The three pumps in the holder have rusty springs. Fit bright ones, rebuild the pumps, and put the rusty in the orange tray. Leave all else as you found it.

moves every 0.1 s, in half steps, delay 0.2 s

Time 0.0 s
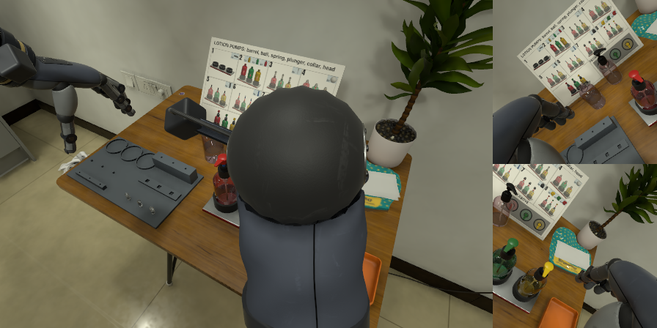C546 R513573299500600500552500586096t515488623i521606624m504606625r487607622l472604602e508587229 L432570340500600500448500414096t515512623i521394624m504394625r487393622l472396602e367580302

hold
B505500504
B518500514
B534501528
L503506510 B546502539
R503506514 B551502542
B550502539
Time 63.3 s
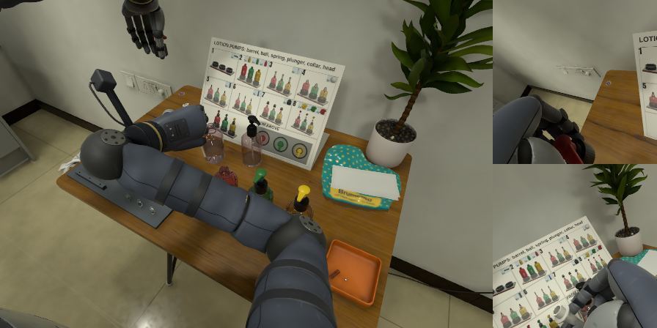C546 R464584366488549586597488520002t514535625i516559625m507544569r490541561l479540555e513600299 L443566408500600500539500408021t515472624i521435625m503439625r487443621l472440609e381525347

R554490455536536517500e471560449
R545496460531532514500e480544456
R534508471523526511500e486532467
R521516482515518507500e492522477
R510518492508510504500e496514484
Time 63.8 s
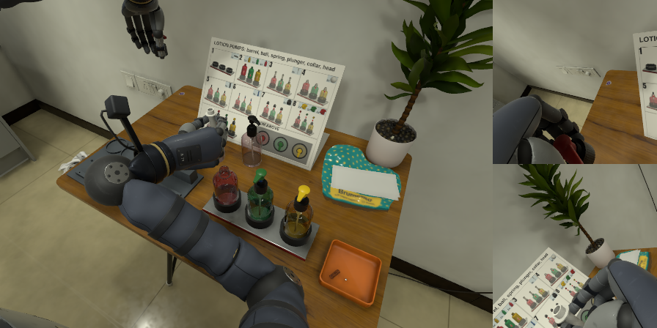C546 R478580356510523597599500490002t514535625i516559625m507544569r490541561l479540555e506617286 L443566408500600500539500408021t515472624i521435625m503439625r487443621l472440609e381525347

R504512499
hold
R500502500 Lt502476492i500520493
hold
hold
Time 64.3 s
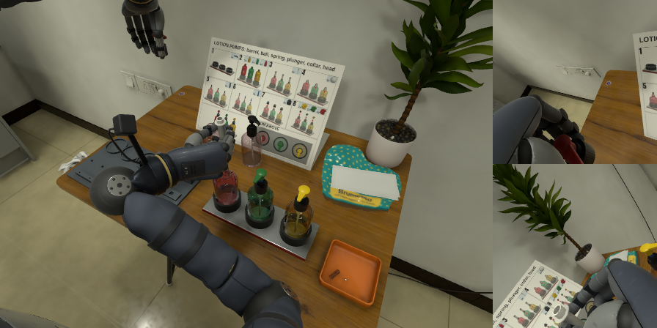C546 R481583354518516597598504481002t514535625i516559625m507544569r490541561l479540555e505620282 L443566408500600500539500408021t515472624i521435625m503439625r487443621l472440609e381525347

hold
hold
hold
hold
hold
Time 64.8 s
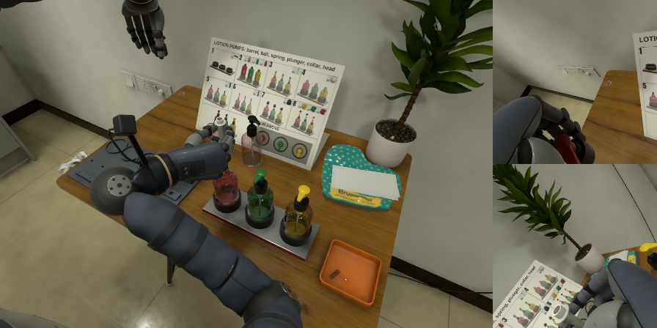C546 R481583354518517597598504481002t514535625i516559625m507544569r490541561l479540555e505620282 L443566408500600500539500408020t514472624i523435626m504438625r487443621l472440609e381525347

R497502499499500498500
R497508497501502497500
R497514497501502497500
R497522497 Lt505476492
R497528499500502500500e504506492
R500534500500504500500e505506492
R500534500500504500500e505506490
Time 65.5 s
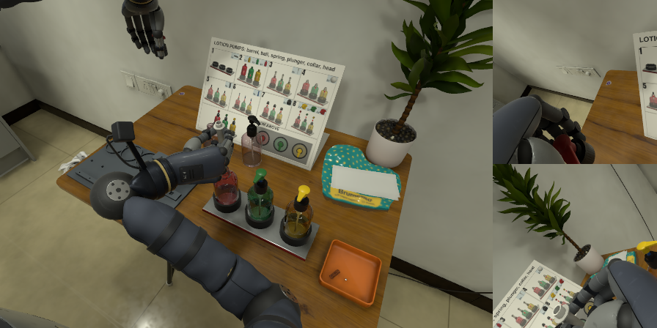C546 R480586353519516597598502480002t514535625i516559625m507544569r490541561l479540555e505622281 L443566408500600500539500408020t514472624i523435626m504438625r487443621l472440609e381525347

R499528498e501506491
R499520498500502500500
R500510500
hold
hold
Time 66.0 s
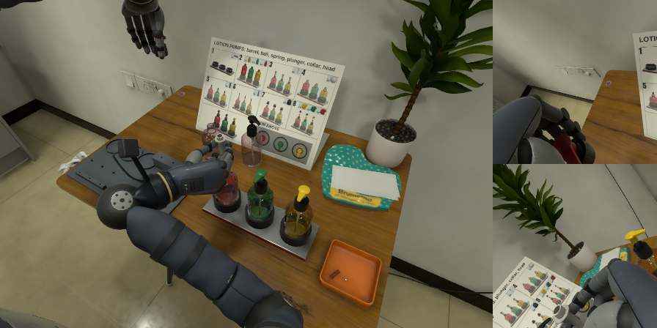C546 R480594353522516596597502478002t514535625i516559625m507544569r490541561l479540555e506623278 L443566408500600500539500408020t515472624i523435626m504438625r487443621l472440609e381525347

hold
R500508500
R499518498500502500500
R499534498501504497500e506504493
R500546500503504497500t502506498m500500499e510504492
R500550500501504497500e504508488
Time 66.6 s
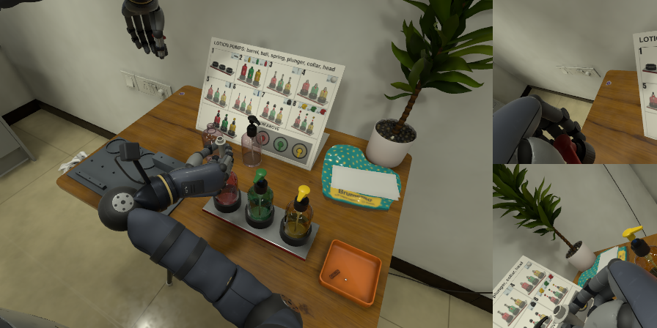C546 R480596353522516596597502477002t514535625i516559625m507544569r490541561l479540555e505624277 L443566408500600500539500408020t515472624i523435626m504438625r487443621l472440609e381525347

R500548500500504500500e497510486
R500540500500504500500
R500532500
R499524498500502500500
R499516498t500504499i500496499
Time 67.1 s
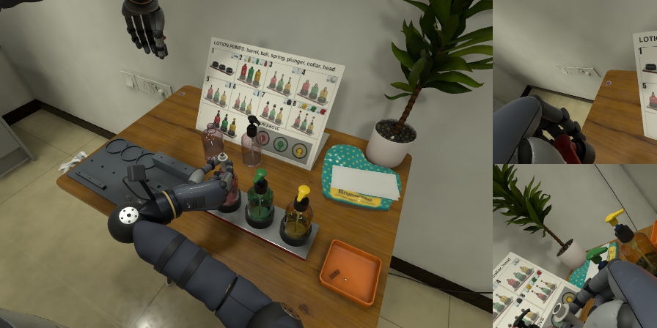C546 R480608353527514595596501473001t515535624i516559625m507544568r490541561l479540555e506626274 L443566408500600500539500408020t515472624i523435626m504438625r487443621l472440609e381525347

R498508501t500501500i500499500
Rt500499500i500501500
R500500500t500498500i500502500
Rt500497500i500503500
Rt500495500i500504500 Lt505476492
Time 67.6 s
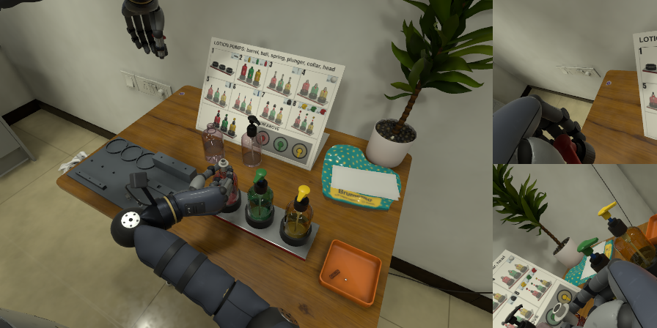C546 R480612353527514595596501472003t515534625i516560626m507544568r490541561l479540555e505627273 L443566408500600500539500408020t515472624i523435626m504438625r487443621l472440609e381525347

Rt500489500i500509500m500500502r500500502l500500502
Rt499488500i499508500m500499503r500499503
Rt499493500m500499504
Rt500499500r500500502l500500502
Rm499500502r500500502
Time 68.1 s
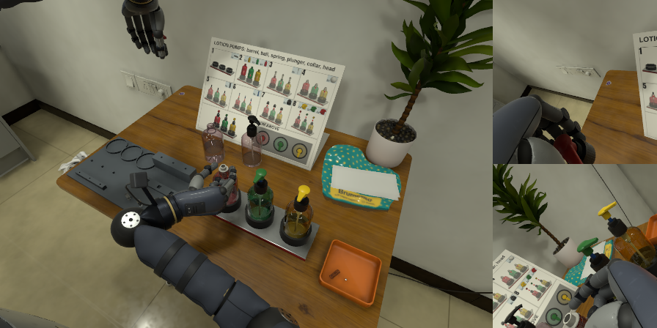C546 R480612353527514595596501472017t515524625i516569626m507544570r490541563l478540557e505627273 L443566408500600500539500408020t516472624i523435626m504439625r487443621l472440609e381525347

Rm499501502r500500502
Rl500499501
hold
Rm500500501
Rl501500500
hold
R500498500
R499494498
R501486496
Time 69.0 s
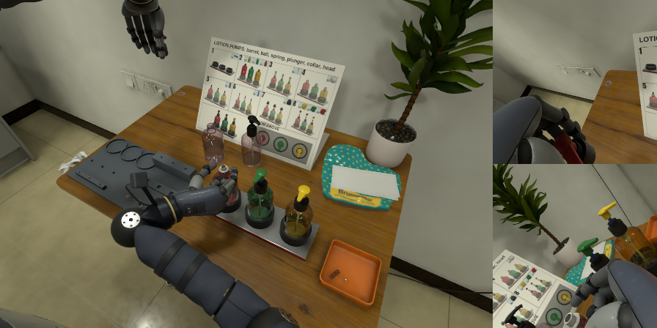C546 R480612353527514595596501472019t515523625i515571626m506543574r490540566l479539559e505627273 L443566408500600500539500408020t516472624i523435626m504439625r487443621l472440609e381525347

R502472493497498499500
R504460492494494496500t500499500i500500499
R514452493485484488500e521500494
R526448495475476484500e548492497
R535446498466468478500i500501500e573478507
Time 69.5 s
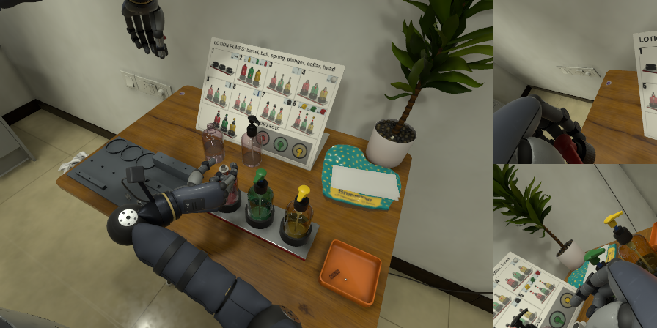C546 R480606352526516595597499474019t515523625i515571626m506543574r490540566l479539559e506626274 L443566408500600500539500408020t516472624i523435626m504439625r487443621l472440609e381525347

R541442502461462474500e584468514
R542442504458458473500e582462515
R540442505460458472500e578454516
R539442503460458472500e574448516
R541444502460458472500e571444514
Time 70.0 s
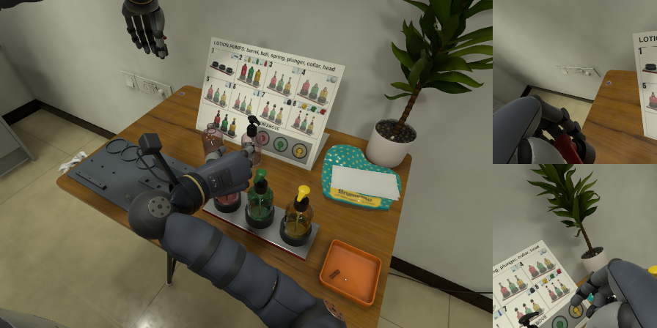C546 R489593352503543590597477508020t515522625i515571625m506543574r490540566l479539559e524620276 L443566408500600500539500408020t516472624i523435626m504439625r487443621l472440609e381525347

R542452499464456473500e573444503
R544460497468452471500e578446491
R544466492471450472500e581446477
R545468490473448472500
R546474487475448471500
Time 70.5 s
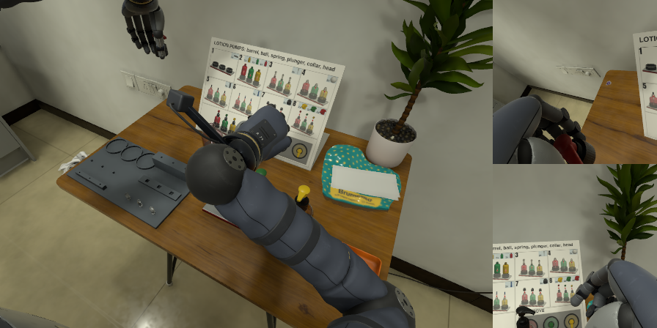C546 R499581351485572568576464555020t515522625i515571625m506543574r490540566l479539559e544606277 L443566408500600500539500408020t516472624i523435626m504439625r487443621l472440609e381525347

R550480484476448470500
R553488481478448470500
R555496476480448469500
R556506471482448468500
R554516467480448469500
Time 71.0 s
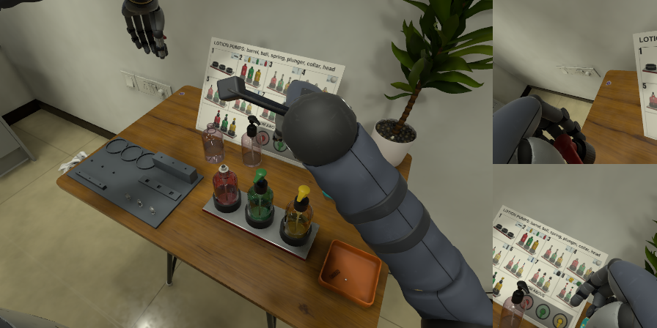C546 R512575346483590540531466589020t515522625i515571625m506543574r490540566l479539559e562592266 L443566408500600500539500408020t516472624i523435626m504439625r487443621l472440609e381525347

R553532464478448468500
R550542461476448470500
R547552459478446474500
R544558458479444478500
R540564458479442484500
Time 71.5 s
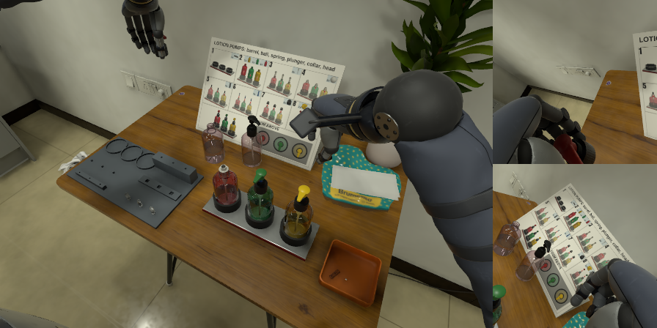C546 R527581336497599516478483596020t515522625i515571625m506543574r490540566l479539559e572584252 L443566408500600500539500408020t516472624i523435626m504439625r487443621l472440609e381525347

R536568459479440489500
R534572458483440494500
R529576457487440498500
R528582456492438503500
R524588455497438510500
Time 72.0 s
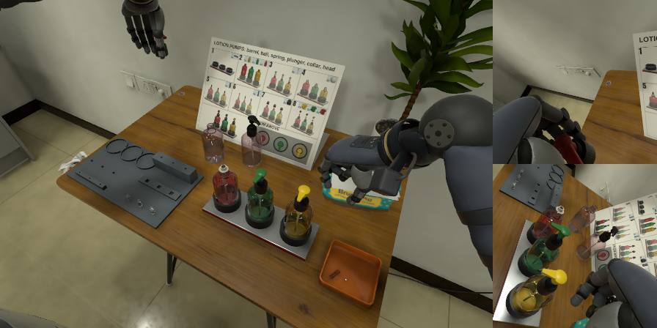C546 R537599324506600499430505571020t515522625i515571625m506543574r490540566l479539559e574584242 L443566408500600500539500408020t516472624i523435626m504439625r487443621l472440609e381525347

R524592455501438515500
R522592456504438516500
R521588458504440516500
R518582462503446514500
R513560472503460509500
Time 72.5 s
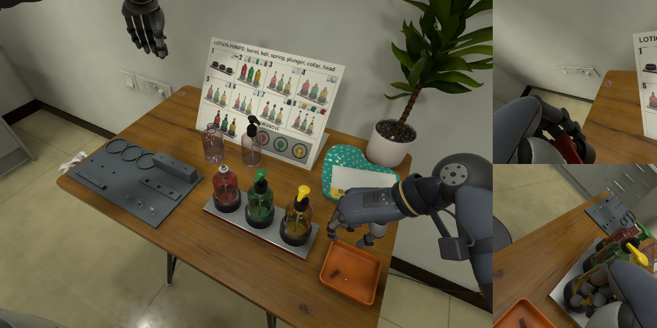C546 R544622312498600499403498522020t515522625i515571625m506543574r490540566l479539559e572590235 L443566408500600500539500408020t516472624i523435626m504439625r487443621l472440609e381525347

R508538482502474506500
R504516492501486502500
hold
R500500500
hold
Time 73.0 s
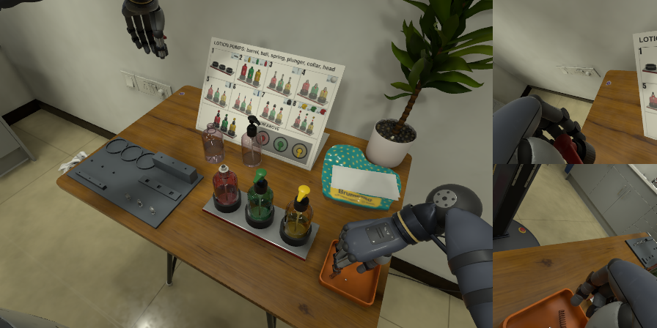C546 R547636306489599499401489490020t515522625i515571625m506543574r490540566l479539559e570595235 L443566408500600500539500408020t516472624i523435626m504439625r487443621l472440609e381525347

Lt503476492m501504498
Rt500497501i499505502
Rt500486502i499516502
Rt500475500i500526500
Rt500472498i500527497
Rt500479497i501518497
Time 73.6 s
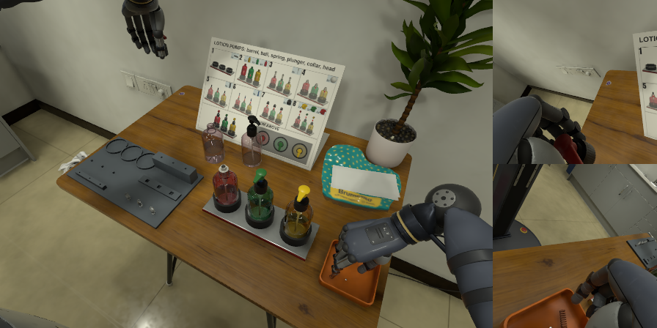C546 R547636306490599499401489490029t515517626i515578627m506543574r490540566l479539559e570595235 L443566408500600500539500408021t515472624i523435626m504438625r487443621l472440609e381525347

hold
hold
hold
Rt500503501i500496501
R500502500t500512501i500488501
